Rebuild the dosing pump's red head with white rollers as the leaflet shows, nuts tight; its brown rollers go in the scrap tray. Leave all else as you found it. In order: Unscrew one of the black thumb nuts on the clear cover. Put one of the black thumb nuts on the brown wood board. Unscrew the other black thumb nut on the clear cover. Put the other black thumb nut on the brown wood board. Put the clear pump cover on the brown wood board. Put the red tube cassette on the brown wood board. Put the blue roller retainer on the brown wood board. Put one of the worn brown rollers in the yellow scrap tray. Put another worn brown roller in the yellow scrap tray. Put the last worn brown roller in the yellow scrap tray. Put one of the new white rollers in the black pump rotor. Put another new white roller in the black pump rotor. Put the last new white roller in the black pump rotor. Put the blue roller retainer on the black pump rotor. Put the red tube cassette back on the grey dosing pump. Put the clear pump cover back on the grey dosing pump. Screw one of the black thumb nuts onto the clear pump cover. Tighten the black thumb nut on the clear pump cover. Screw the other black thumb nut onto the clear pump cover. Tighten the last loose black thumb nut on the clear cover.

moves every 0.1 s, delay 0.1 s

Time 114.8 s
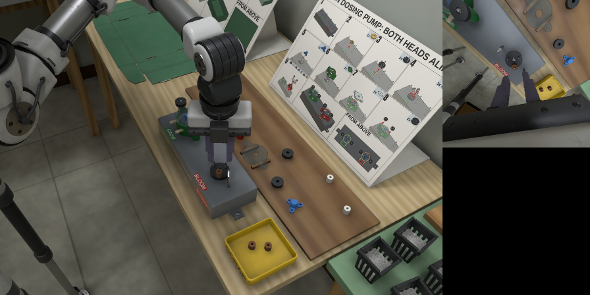C547 R498644380499600500600501497025e446581453

R499528501
R499520501
R500512500e503508500
R500509500e502508501
R501508500500499500485
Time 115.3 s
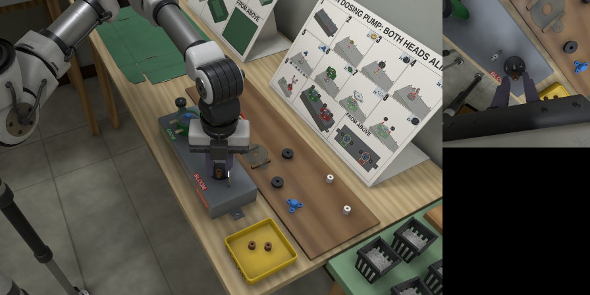C547 R498655380499600500600501496025e447586454

R501505500
R500502500
hold
R500499500
R500493500
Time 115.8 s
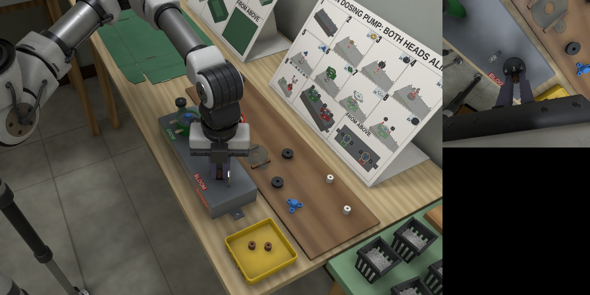C547 R498657380499600500600501497013e447588454

R499486500500500500496
R499482500
R500483501
R500490501
hold
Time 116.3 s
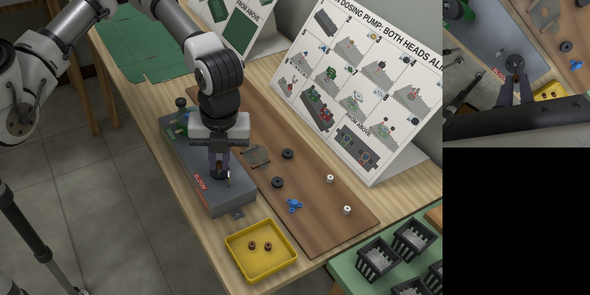C547 R498649380499600500600501497013e446584454

hold
hold
R500485499
R500470497
R505464487
R512468475
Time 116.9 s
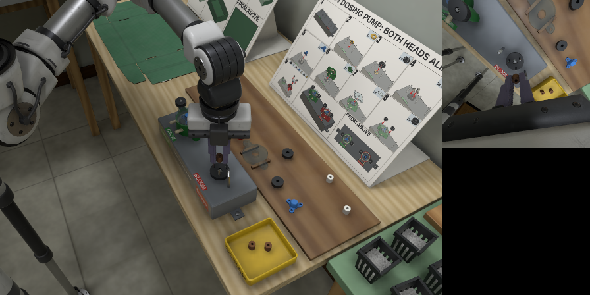C547 R498643380499600500600501497013e445581453

R519481462e533489471
R523494453e541495465
R524501449e542498460
R523503449e538500459
R522511452500500499500e534503460
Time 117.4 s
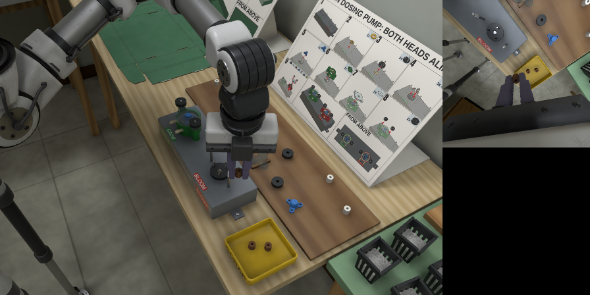C547 R508634359498600501600502497013e462576436

R521520458e531509463
R517534469e525517473
R512546480e519523484
R506553492
R502554499
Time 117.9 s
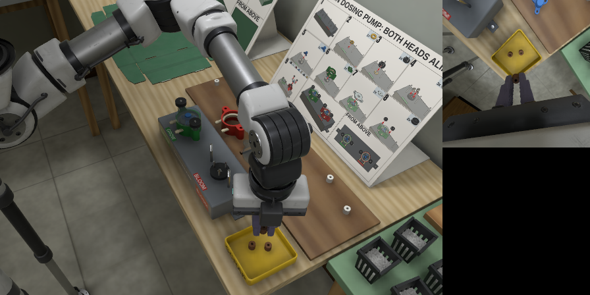C547 R517648339499600501600502497013e478582419

R500547501
R499536500
R499523500
R499512500
R499505500
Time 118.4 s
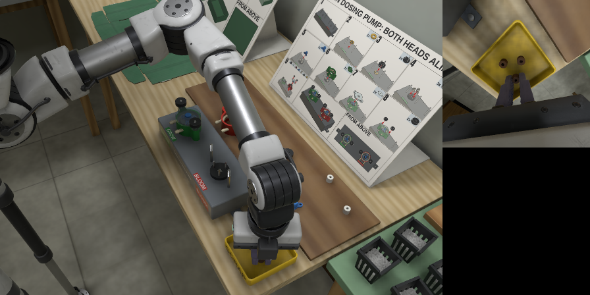C547 R518670338499600501600501497013e481592418

R499503500500500500514
R500501500500500500511
R500501500
hold
hold
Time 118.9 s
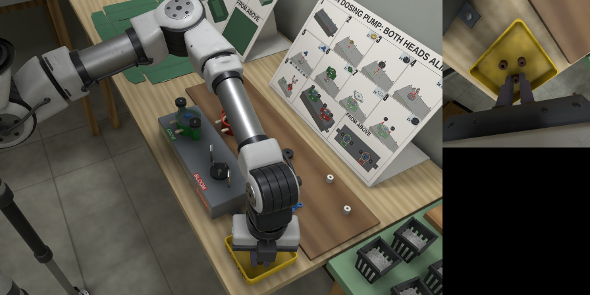C547 R517671338499600501600501497019e481593418

hold
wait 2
R500493500
R501485501
R505475504
R512469508500500500504
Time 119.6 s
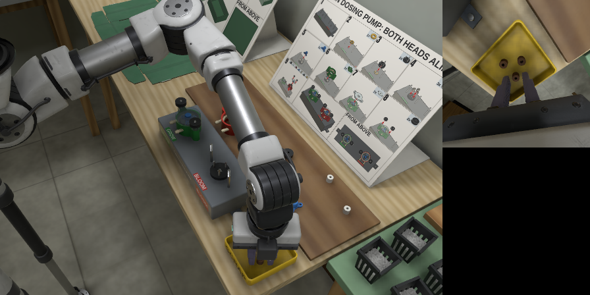C547 R518669338499600501600501497024e481592418

R524474515
R534484522
R539493526
R541499526
R542501524
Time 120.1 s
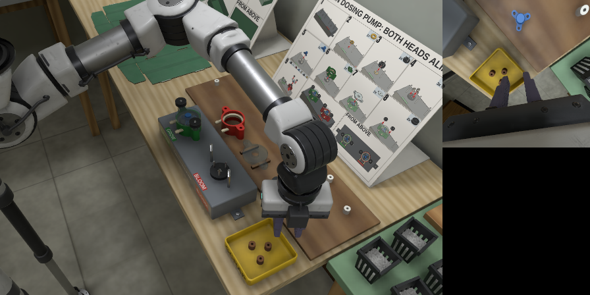C547 R532657347499600500600501497028e479588420

R543501523
R543501524
R542501524
R538506521
R531513516
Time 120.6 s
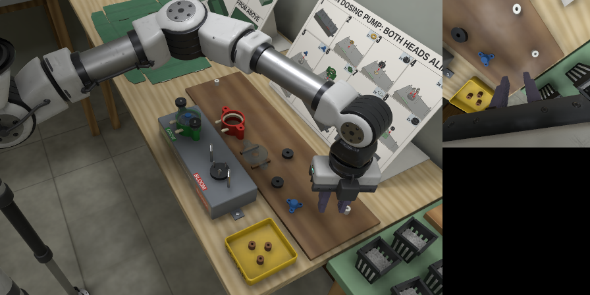C547 R555658361498600500600502497028e483593415

R519516510
R509516505
R503510501
hold
hold
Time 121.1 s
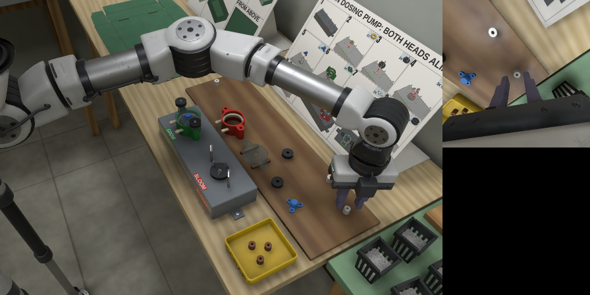C547 R564664366499600500600501497028e486599410

hold
R501506501
R501511502
R501512501
R501510501
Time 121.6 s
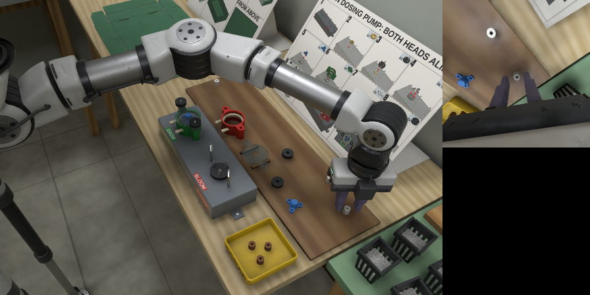C547 R564667366499600501600501497028e486600410

hold
R500502500
R500500500500500500482
hold
hold
hold
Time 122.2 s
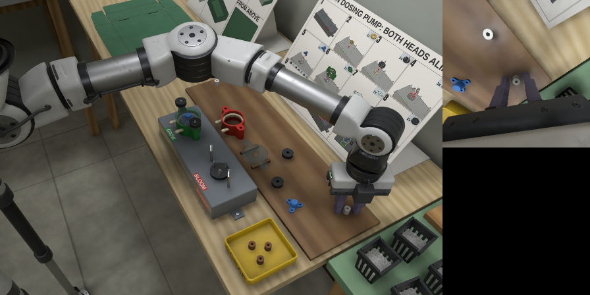C547 R565670366499600501600501497027e487602410

hold
hold
R500499500500500500497
R500492500500500500497
R500485501500500500497
R500481501500500500506
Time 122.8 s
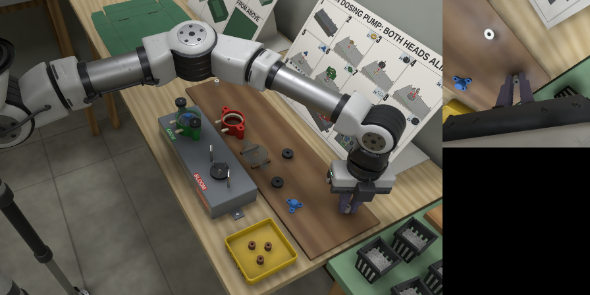C547 R565667366499600501600501497013e486601410

R501482500
R501489499
R500496499
hold
hold
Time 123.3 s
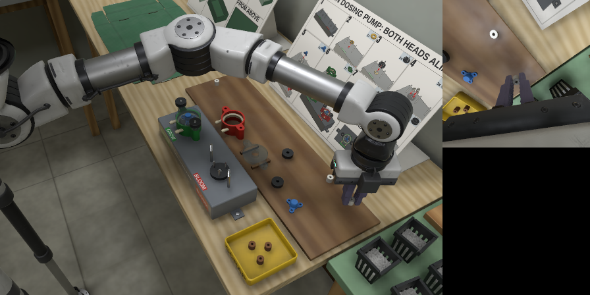C547 R565661366499600501600501497013e486598409

hold
hold
R500486500
R498471500
R488461501
R476461504
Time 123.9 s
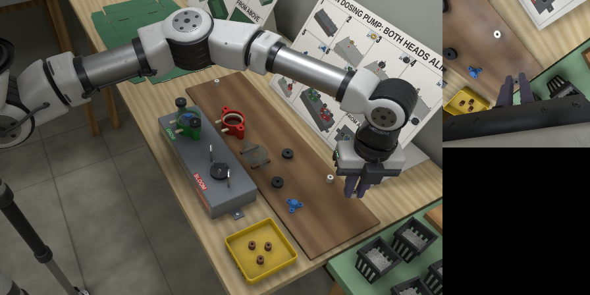C547 R564653366499600501600501497013e486595409

R462470508e479480534
R452483511
R446494512
R443499511
R443501511
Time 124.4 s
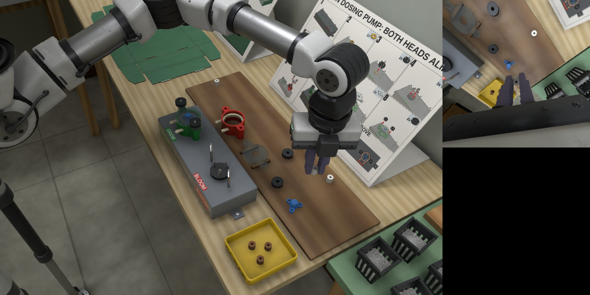C547 R540642371500600501600500497013e473584428

R444501511
R445500511
R446501510e468504530
R447503510e471515529
R451508509e472512525
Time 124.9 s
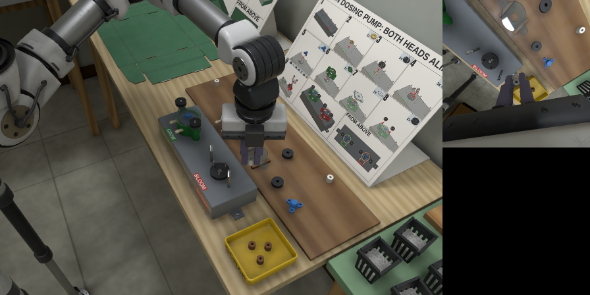C547 R510642377500600501600500497013e455580445

R465516507
R481523504
R493520502
R498512501
R499505501
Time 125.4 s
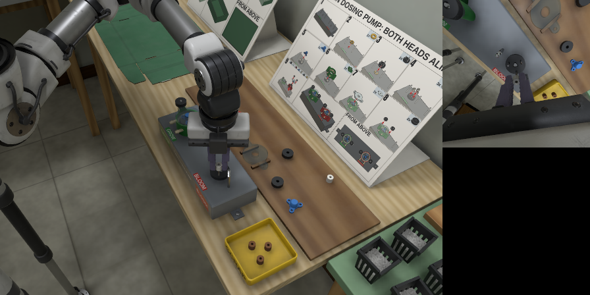C547 R498651380499600501600501497013e446585454

hold
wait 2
R501500500
R502500501
R502502501
R501504501
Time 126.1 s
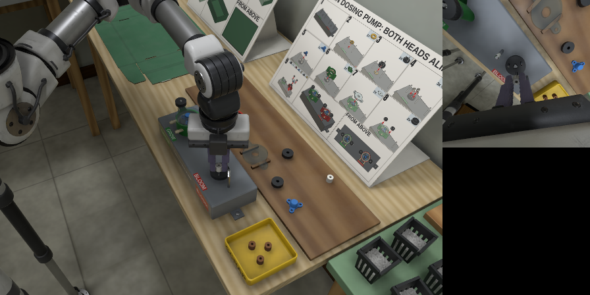C547 R498651380499600501600501497013e446586454

R501503500
hold
hold
hold
R500504501
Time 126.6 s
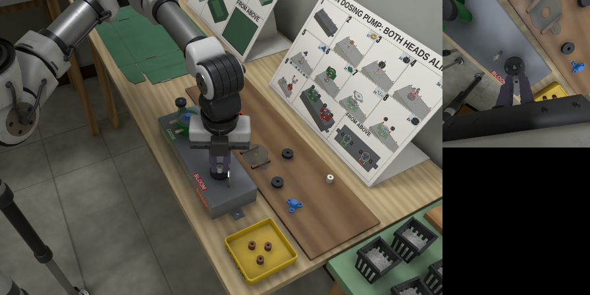C547 R498652381499600501600501497013e447586454

R500509501
R500510500
R500509500
R500506500
hold
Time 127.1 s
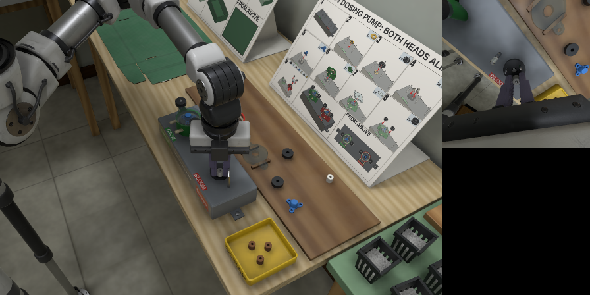C547 R498656381499600501600501497013e447588454

hold
R500501500500500500515
R500501500500500500509
hold
hold
hold
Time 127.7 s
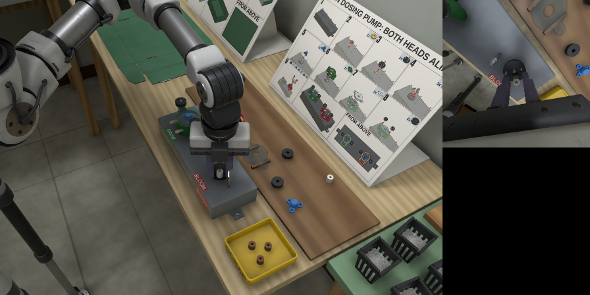C547 R498657381499600501600501497028e447588454

R500494500
R500485500
R502474500500501500500
R506464500500503500506
R521468502500508500500e507494493
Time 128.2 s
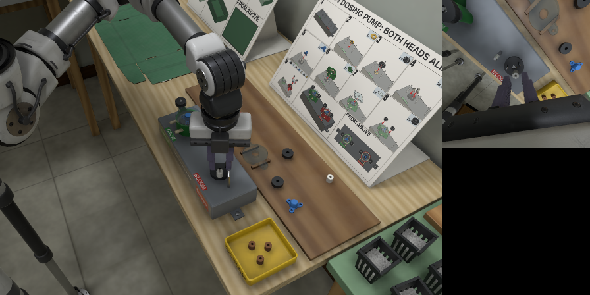C547 R499649381499600501600501496022e446585454

R539481505500514500500
R552493506500518500500
R555498506500519500500
R555501505500520500500
R554502504500520500500
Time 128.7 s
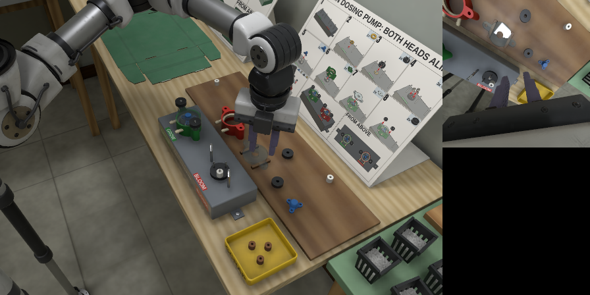C547 R522641383499600500595501468028e456586447

R555503504501520499500
R556503505501520499500
R553512507500522499500
R547525507500525499500
R536538505500525499500
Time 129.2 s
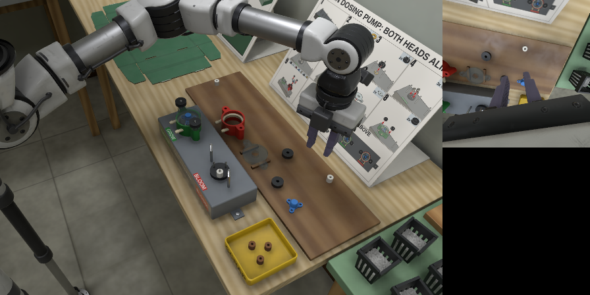C547 R551644386499600500575501433028e473592432

R523546502500523499500
R511543501501518498500
R503532500501512498500
R500518500500507499500
R499507500
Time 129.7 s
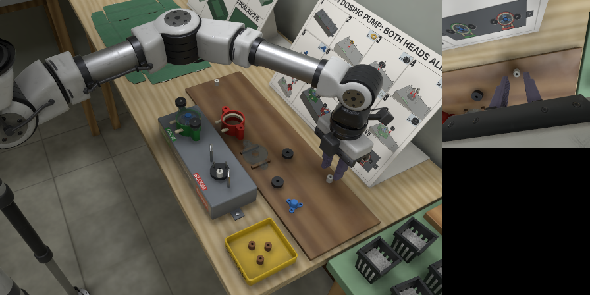C547 R560664387500600501548501413028e479603426

hold
hold
R500501500
R501506499
R502511498
R502512499
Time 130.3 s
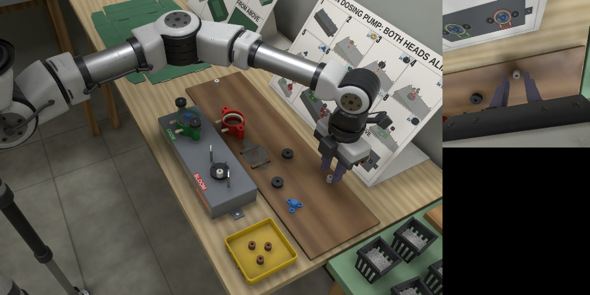C547 R560666387500600501547501412028e479605426

R501510499
R500506500
hold
hold
R500500499500500500482
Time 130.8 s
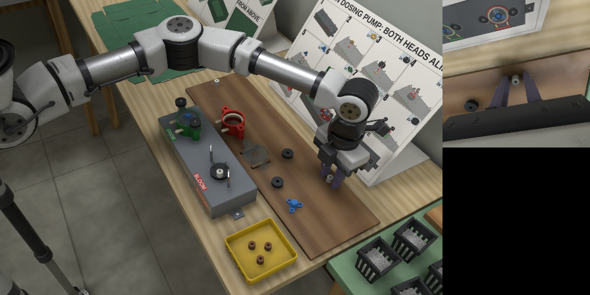C547 R560670387500600501547501412028e479607426

hold
hold
hold
hold
hold
R500498500500500500496
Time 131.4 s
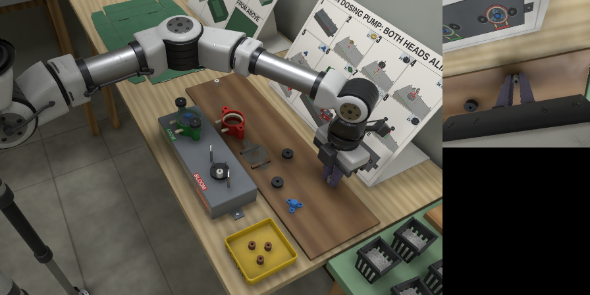C547 R560670387500600501548501412013e479607426

R500491500
R500483500
R501480500
R501481501
R500488500
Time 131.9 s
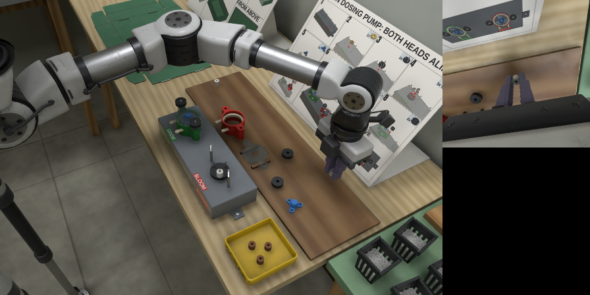C547 R561663387500600501547501412013e479604426

R500496500
hold
hold
R500486500500505500500
R497470500500512500500
R489461500500518500500
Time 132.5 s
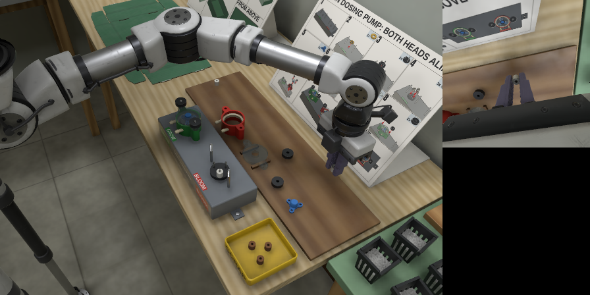C547 R561659387500600501545501411013e479601425

R478462499500522500500
R464471500500523500500
R453482501500523501500e474493532
R449492501500521501500
R448499500500519501500
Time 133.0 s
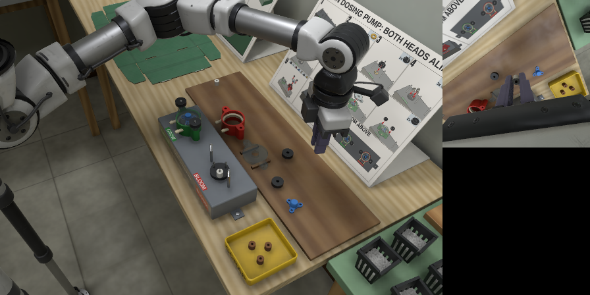C547 R546642387502600501507501400013e470593436

R447501499500519501500
R445500499500519501500
R445501498500519501500
R446502497499519502500
R446505498499518502500
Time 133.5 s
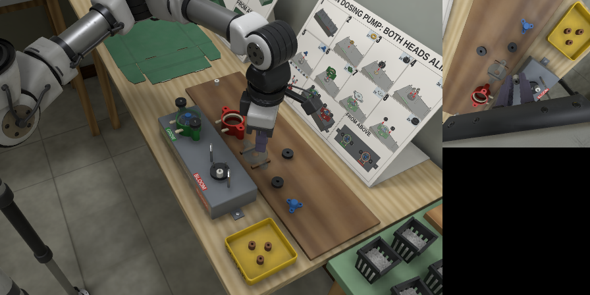C547 R517641386502600501471502404013e454592451

R450509500500516501500e474512518
R466517500500511501500
R483524499500506501500
R494521499
R498512500
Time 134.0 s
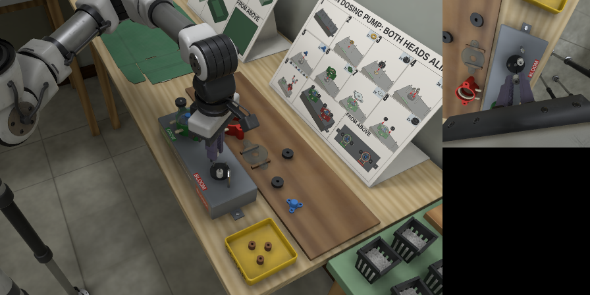C547 R496648386501600501448501415013e443598458

R500505501
hold
hold
R500500500
hold
R500503500
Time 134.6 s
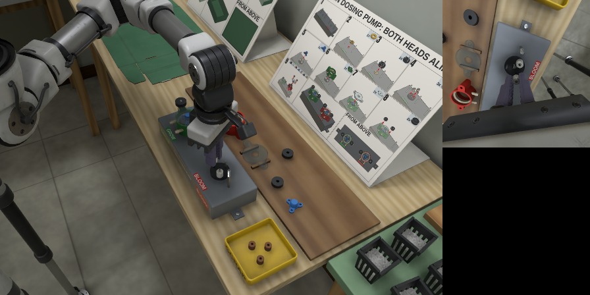C547 R496652386501600501448501415013e443600459

R500505501
hold
hold
hold
R500505500
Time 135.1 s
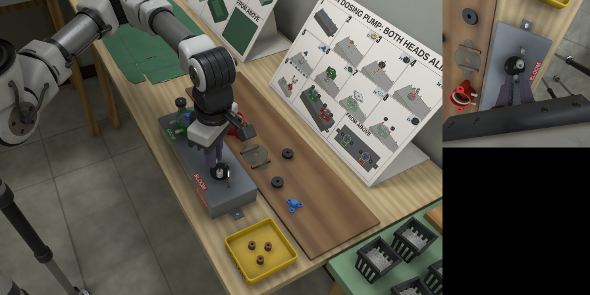C547 R496653386501600501448501415013e443600459

R500509500
R500511500
R501510500
R500506500
hold
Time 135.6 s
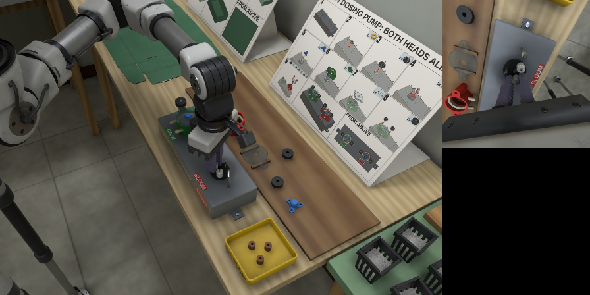C547 R496657386501600501448501415013e443602459

hold
R500501500500500500515
R500501500500500500509
hold
hold
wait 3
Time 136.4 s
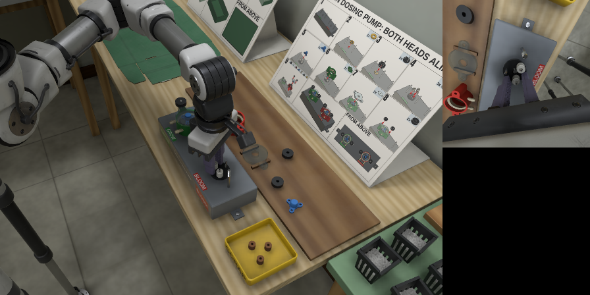C547 R496658386501600501448501415022e443602459

R500494500
R501485500
R501474499
R500464499500500500506
R501459506500502500500
